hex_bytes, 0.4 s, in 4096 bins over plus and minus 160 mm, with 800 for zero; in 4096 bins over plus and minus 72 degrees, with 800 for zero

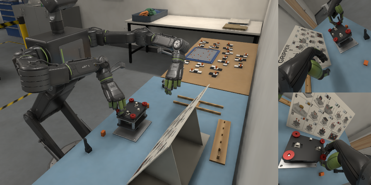R -102 541 788, 1 100 1, 59 0 -80, 17, tips 15 30 124, 24 62 125, 6 62 125, -10 41 56, -22 42 51. L 146 512 915, 0 100 0, 40 0 92, 29, tips 15 -25 124, 23 -69 125, 7 -70 126, -10 -40 66, -22 -39 60. Base. Camera 673, -1 50 87, 100 2 0

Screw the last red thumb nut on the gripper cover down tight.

8138037FA809804C2BFB48008008008008008008008008008008008008008008007FE804802800800800B27800800800800800800800800800800800800800800800800800800
